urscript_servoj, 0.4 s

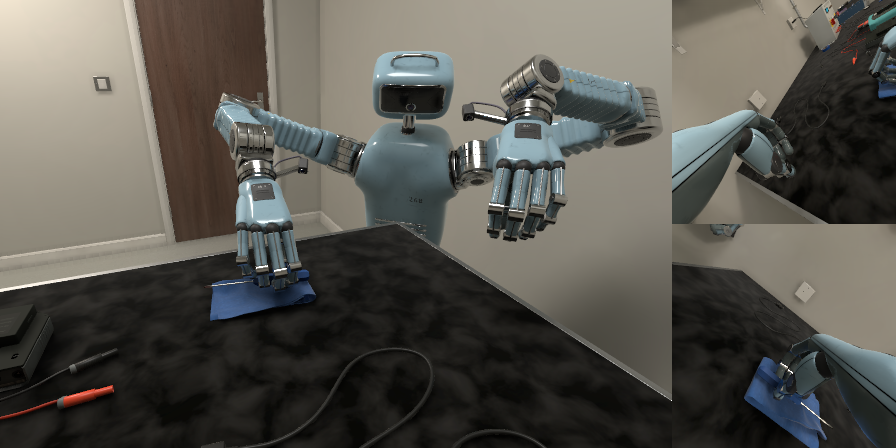R joints 124 73 -97 96 103 -37 12, 681 -85 30, 0 1 -100, 79 62 0, 11, tips 16 74 127, 25 102 128, 7 101 127, -12 99 122, -28 98 106. L joints 145 95 -99 116 85 -69 54, 590 229 132, 0 0 -100, -100 0 0, 20, tips 16 -71 126, 25 -107 127, 6 -108 127, -12 -108 122, -28 -111 106. Torso joints 190. Camera 1134 183 334, -86 -33 -38, -36 93 1
servoj([2.1562, 1.2753, -1.6847, 1.6757, 1.8064, -0.6522, 0.2066]) # right
rq_move(228) # right
set_thumb([0.016, 0.074, 0.127]) # right
set_index([0.025, 0.102, 0.128]) # right
set_middle([0.007, 0.101, 0.127]) # right
set_ring([-0.012, 0.099, 0.122]) # right
set_little([-0.028, 0.098, 0.106]) # right
servoj([2.5346, 1.6600, -1.7311, 2.0332, 1.4756, -1.1999, 0.9423]) # left
rq_move(208) # left
set_thumb([0.016, -0.071, 0.126]) # left
set_index([0.025, -0.107, 0.127]) # left
set_middle([0.006, -0.108, 0.127]) # left
set_ring([-0.012, -0.108, 0.122]) # left
set_little([-0.028, -0.111, 0.106]) # left
set_torso([0.190])

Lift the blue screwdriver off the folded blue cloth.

servoj([2.1448, 1.0797, -1.6404, 1.4204, 1.8773, -0.7042, 0.1286]) # right
rq_move(255) # right
set_thumb([0.017, 0.086, 0.122]) # right
set_index([0.024, 0.093, 0.125]) # right
set_middle([0.007, 0.097, 0.126]) # right
set_ring([-0.012, 0.097, 0.122]) # right
servoj([2.5316, 1.6606, -1.7328, 2.0339, 1.4738, -1.1970, 0.9430]) # left
set_thumb([0.016, -0.070, 0.126]) # left
set_little([-0.027, -0.111, 0.106]) # left
set_torso([0.191])
